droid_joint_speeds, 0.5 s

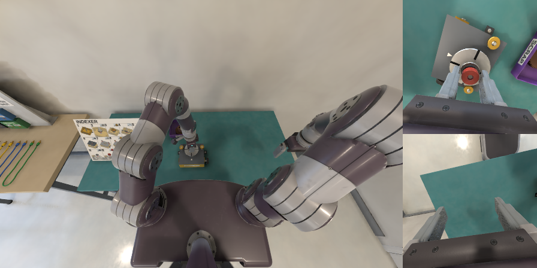R joints 45 -4 29 115 0 39 -45, 267 -393 305, 0 0 -100, 0 100 0, 94. L joints -21 37 23 104 -1 15 -54, 395 62 129, 0 0 -100, 97 24 1, 39. Torso joints 866. Base. Head 0 57. Camera 12 -2 869, 54 0 -84, 0 -100 0

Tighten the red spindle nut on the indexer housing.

[0.00, -0.04, 0.08, -0.05, 0.00, 0.01, 0.00, 0.00, 0.01, 0.05, -0.08, 0.06, 0.06, -0.03, 2.18, 0.58, 0.003, 0.000, 0.000, 0.000, 0.00, 0.00]
